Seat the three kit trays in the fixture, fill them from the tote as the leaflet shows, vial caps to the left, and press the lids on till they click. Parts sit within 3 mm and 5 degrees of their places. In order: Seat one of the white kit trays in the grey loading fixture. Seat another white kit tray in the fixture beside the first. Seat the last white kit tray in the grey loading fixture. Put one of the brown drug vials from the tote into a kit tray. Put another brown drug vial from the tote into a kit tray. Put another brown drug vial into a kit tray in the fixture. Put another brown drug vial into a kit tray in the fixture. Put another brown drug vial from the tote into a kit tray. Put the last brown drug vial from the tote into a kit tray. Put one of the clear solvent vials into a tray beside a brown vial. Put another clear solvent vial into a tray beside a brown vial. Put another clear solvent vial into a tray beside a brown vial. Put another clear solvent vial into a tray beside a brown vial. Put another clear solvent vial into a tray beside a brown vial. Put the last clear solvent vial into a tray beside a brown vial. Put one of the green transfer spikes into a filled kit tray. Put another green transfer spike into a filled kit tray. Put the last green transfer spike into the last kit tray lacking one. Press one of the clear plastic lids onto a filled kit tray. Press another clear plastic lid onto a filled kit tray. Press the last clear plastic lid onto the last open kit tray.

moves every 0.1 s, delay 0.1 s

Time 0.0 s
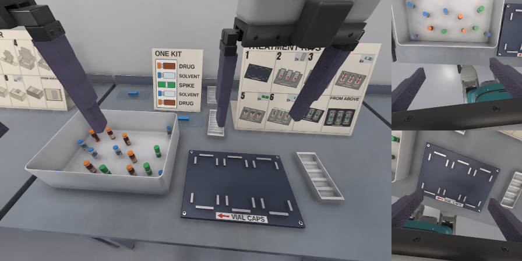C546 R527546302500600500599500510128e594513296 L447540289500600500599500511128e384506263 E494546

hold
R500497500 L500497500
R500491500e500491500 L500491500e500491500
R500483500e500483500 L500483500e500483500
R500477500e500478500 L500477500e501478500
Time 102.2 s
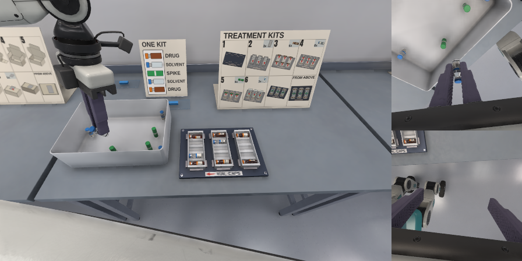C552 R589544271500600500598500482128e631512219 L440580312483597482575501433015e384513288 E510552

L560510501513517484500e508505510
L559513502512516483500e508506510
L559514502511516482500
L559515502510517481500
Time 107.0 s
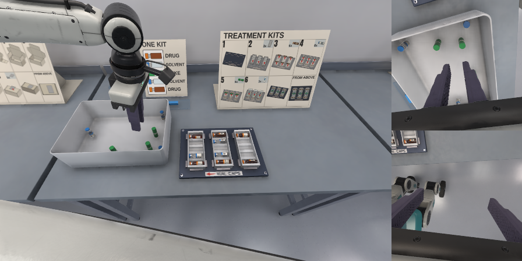C552 R589544271500600500598500482128e631512219 L451592327475597502492500400025e398513300 E510552

L438508512503502526500e503500502
L437510511503502526500e504501503
L438512511503503526500e503505504
L440514511503503525500e503510505
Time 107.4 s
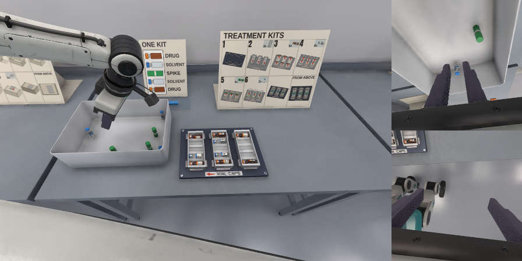C552 R589544271500600500598500482128e631512219 L427595332446584506489500401025e399513300 E510552

L447516510503502522500e504512506
L457517509503502518500
L472516506502502512500
L486513503501501506500
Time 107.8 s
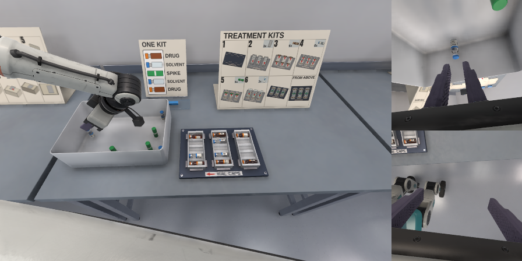C552 R589544271500600500598500482128e631512219 L403603336421560512485500401025e400518302 E510552

L495508501
hold
hold
hold
L500505500
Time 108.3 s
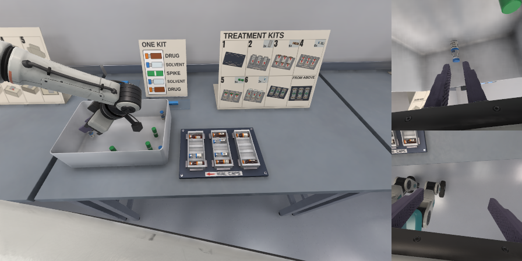C552 R589544271500600500598500482128e631512219 L401605337419558513485500401025e401521303 E510552

L500511500500500501500
L500517500
L500521500
L500519500
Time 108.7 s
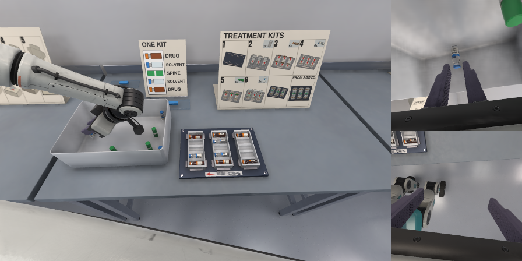C552 R589544271500600500598500482128e631512219 L401610337419557512485500401025e402523305 E510552

L500513500500501499484
L500506500
hold
L500500499
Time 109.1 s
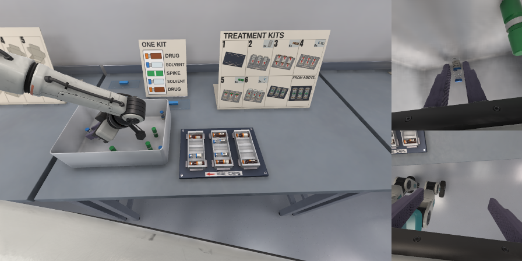C552 R589544271500600500598500482128e631512219 L401616337419557513484500401025e403527306 E510552

hold
L500500500
hold
hold
L501493500
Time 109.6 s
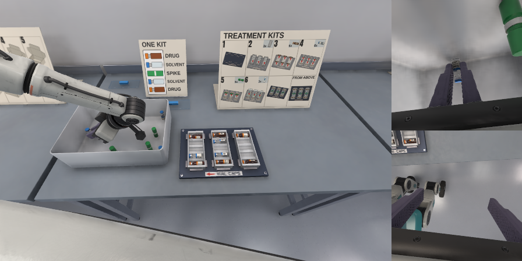C552 R589544271500600500598500482128e631512219 L401616336419558513484500401015e403527306 E510552

L503486500500500499500
L512476499499499495500
L522468497498498491500
L536466496498497485500
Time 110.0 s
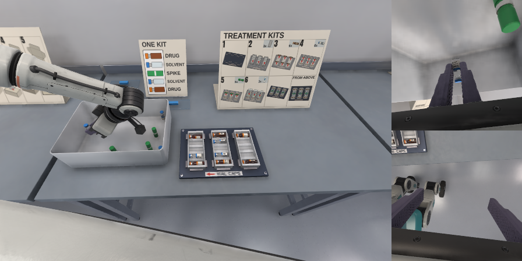C552 R589544271500600500598500482128e631512219 L405608336423562512484500401015e401523304 E510552

L547468495497497480500
L554472495497497477500
L557477494497497475500
L559482494497496474500e496492495
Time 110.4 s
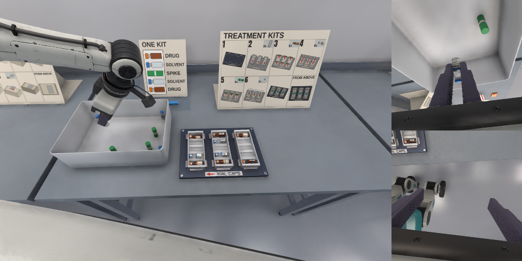C552 R589544271500600500598500482128e631512219 L426594334445583507488501401015e398515300 E510552

L560485494497496473500e498495497
L561489495498497473500e497500498
L562493495498497472500e497504499
L563497494498496472500e496508500
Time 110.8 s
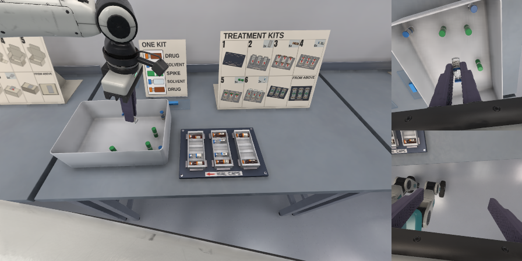C552 R589544271500600500598500482128e631512219 L448588332476597502493501400015e397513299 E510552

L563501494499496472500e494513500
L562507494499497472500e494518501
L561513494499497472500e493523501
L557523495500496474500e495526502
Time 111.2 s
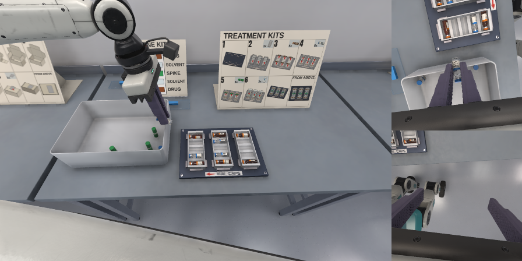C552 R589544271500600500598500482128e631512219 L479589329522598500498500400015e395518299 E510552

L551532496500497477500e499529504
L537538497500498483500e500530504
L522540497500498489500e501527503
L510532498500499494500e500518501
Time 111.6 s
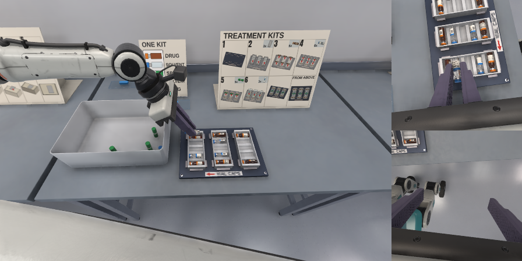C552 R589544271500600500598500482128e631512219 L498603327548587501502500400015e395530301 E510552

L503522499e501510501
L501511500
L500504500
hold
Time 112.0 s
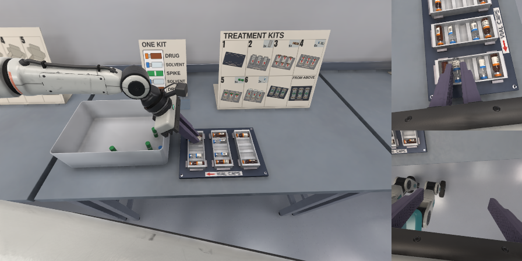C552 R589544271500600500598500482128e631512219 L500610326552586501503500400015e396535302 E510552

hold
L500505500
L500509500501500499500
L501508500
L500505500500500500514
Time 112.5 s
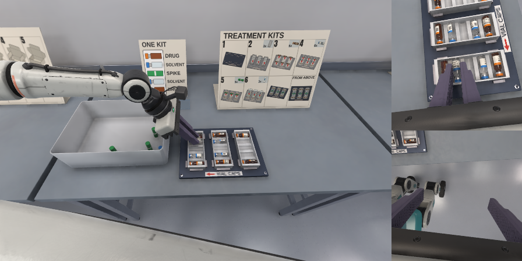C552 R589544271500600500598500482128e631512219 L500613326552585502502500400015e396536302 E510552

L500502500500500500503
L500501500
hold
hold
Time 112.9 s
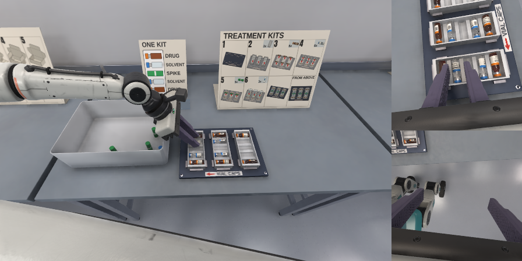C552 R589544271500600500598500482128e631512219 L500613326552585502502501400029e396536302 E510552

L500501500500500500492
L500500500
hold
hold
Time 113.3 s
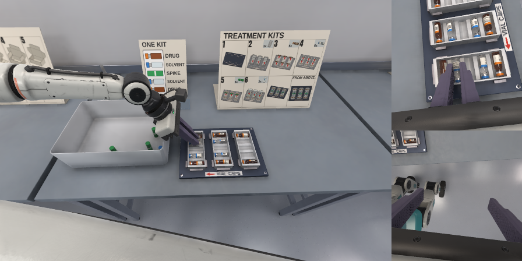C552 R589544271500600500598500482128e631512219 L500614326552585502502501400012e396536302 E510552

L500494500
L500487501500501501500
L497478504500506504500
L492472507500512508500
